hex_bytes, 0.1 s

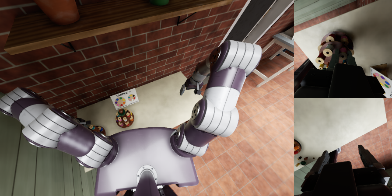R 296 613 407, 0 100 0, 100 0 10, 94. L -473 801 194, 0 100 0, 5 0 100, 25. Base. Camera 1745, 0 86 51, 100 0 0

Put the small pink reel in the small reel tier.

8008008008008008000007FC7FC8187ED8157FF94E800800800
